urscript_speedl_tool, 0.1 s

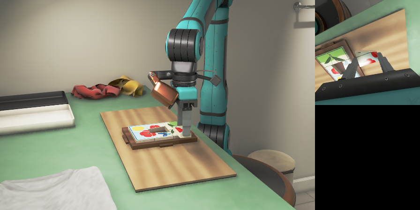R 68 372 958, 0 100 0, 15 0 -99, 57. Camera 459, 0 31 95, 100 1 0

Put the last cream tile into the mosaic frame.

speedl(in_tool([-0.037, -0.073, -0.003, 0.04, 0.00, 0.77]), a=5)
rq_move(136)
